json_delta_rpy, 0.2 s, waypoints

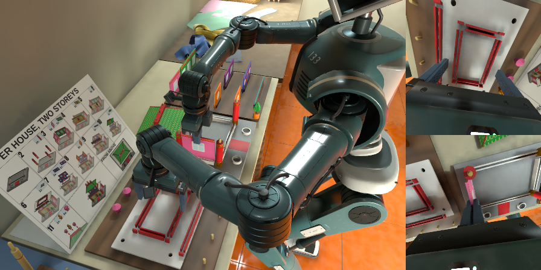R 400 154 112, 0 -12 -99, -1 -99 12, 3. L 429 371 73, 0 0 -100, 100 -1 0, 110. Base. Camera 170 835 749, 23 -72 -65, -95 -30 0

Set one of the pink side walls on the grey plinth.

{"right": {"position": {"x": 0.7, "y": 4.4, "z": -4.0}, "rotation": {"roll": 0.5, "pitch": -0.2, "yaw": 0.0}, "grip": 0.00}, "left": {"position": {"x": -0.5, "y": 0.3, "z": 0.3}, "rotation": {"roll": 0.0, "pitch": 0.1, "yaw": 0.0}}, "base": {"forward": -0.7, "left": 0.1, "turn_left": 0.0}}
